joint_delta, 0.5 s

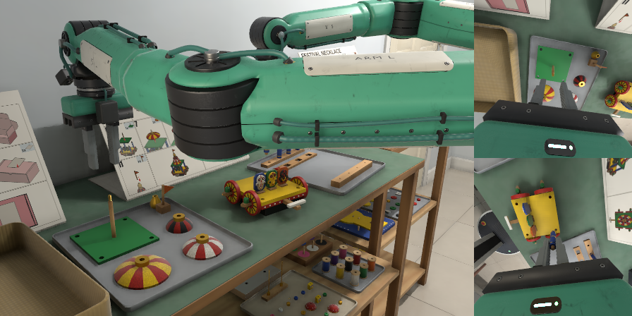R joints 99 15 -100 78 -80 84 -10, 655 -18 168, 1 0 -100, 95 -31 0, 13. L joints 86 34 -76 55 80 -98 8, 769 358 169, 0 0 -100, -19 -98 0, 30. Torso joints 616. Base. Camera 129 815 436, 56 -76 -33, -81 -59 0

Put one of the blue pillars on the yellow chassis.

R507401513512509498610487 L500499500499500500500500 B500500500
